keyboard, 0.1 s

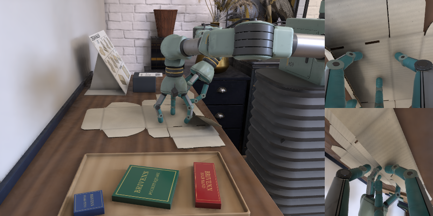R 92 307 988, -56 79 -25, 53 12 -84, 40, tips 0 -30 147, 21 12 145, -26 15 147. L 43 353 895, 0 100 0, -88 0 -48, 84, tips 0 50 147, 44 -25 146, -43 -23 146. Base. Camera 370, 0 34 94, 100 -1 0

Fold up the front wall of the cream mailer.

R> z20 index 1 1 0 L> x3
